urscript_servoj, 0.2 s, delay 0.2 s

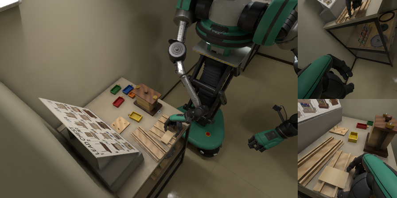R joints 60 -14 -105 45 -147 91 -8, 508 37 827, 50 3 -87, 7 -100 0, 35, tips 15 12 124, 15 81 125, 7 44 74, -10 40 67, -21 39 59. L joints -33 38 26 106 75 -61 -56, 306 409 844, 0 0 -100, -80 60 0, 13, tips 15 -33 124, 24 -61 125, 7 -61 125, -10 -40 66, -21 -39 60. Torso joints 364. Base. Camera 862 297 1672, -41 -48 -78, -67 74 -9
servoj([1.0511, -0.2420, -1.8314, 0.7780, -2.5685, 1.5914, -0.1448]) # right
rq_move(161) # right
set_thumb([0.015, 0.012, 0.124]) # right
set_index([0.015, 0.081, 0.125]) # right
set_middle([0.007, 0.044, 0.074]) # right
set_ring([-0.010, 0.040, 0.067]) # right
set_little([-0.021, 0.039, 0.059]) # right
servoj([-0.5733, 0.6596, 0.4563, 1.8556, 1.3078, -1.0634, -0.9742]) # left
rq_move(220) # left
set_thumb([0.015, -0.033, 0.124]) # left
set_index([0.024, -0.061, 0.125]) # left
set_middle([0.007, -0.061, 0.125]) # left
set_ring([-0.010, -0.040, 0.066]) # left
set_little([-0.021, -0.039, 0.060]) # left
set_torso([0.364])
set_base([0.000, 0.000, 0.0000])

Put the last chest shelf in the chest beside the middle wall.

servoj([1.0426, -0.2474, -1.8367, 0.7596, -2.5712, 1.5781, -0.1450]) # right
rq_move(175) # right
set_thumb([0.015, 0.018, 0.124]) # right
set_index([0.015, 0.076, 0.125]) # right
set_ring([-0.011, 0.040, 0.066]) # right
set_base([0.000, 0.000, 0.0002])
